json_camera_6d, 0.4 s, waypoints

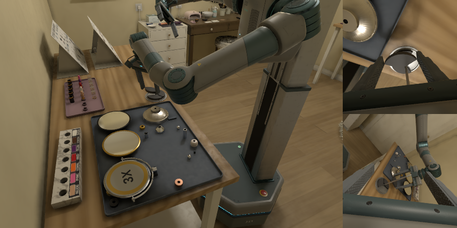R -12 -484 1203, 20 81 -55, -57 -36 -74, 128. L -107 -127 1094, 11 69 72, -85 -31 43, 83. Base. Camera 614, 0 -81 -58
{"right": {"position": [-0.012, -0.484, 1.203], "rotation": [0.796, -0.463, -0.390, -0.572, -0.362, -0.736], "gripper": 0.128}, "left": {"position": [-0.107, -0.127, 1.094], "rotation": [-0.518, 0.653, -0.552, -0.849, -0.311, 0.428], "gripper": 0.083}, "base": [0.000, 0.000, 0.000]}

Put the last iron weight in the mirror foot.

{"right": {"position": [-0.012, -0.484, 1.203], "rotation": [0.796, -0.462, -0.390, -0.571, -0.363, -0.736], "gripper": 0.128}, "left": {"position": [-0.130, -0.134, 1.124], "rotation": [-0.800, 0.500, -0.332, -0.576, -0.483, 0.660], "gripper": 0.073}, "base": [0.000, 0.000, 0.000]}
